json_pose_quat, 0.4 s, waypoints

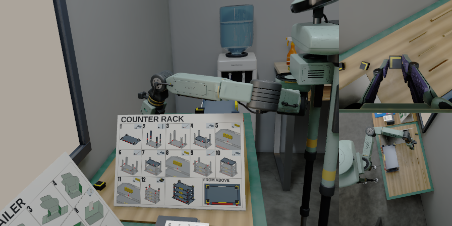R 809 132 145, 42 -23 -88, -51 -86 -2, 32. Base. Camera 458 1263 627, 20 -92 -33, -98 -19 -7
{"arm": {"position": [0.809, 0.132, 0.145], "rotation": [0.057, 0.933, -0.261, 0.242], "gripper": 0.032}, "base": [0.000, 0.000, 0.000]}

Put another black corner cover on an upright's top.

{"arm": {"position": [0.699, 0.045, 0.235], "rotation": [0.094, 0.854, -0.446, 0.252], "gripper": 0.000}}
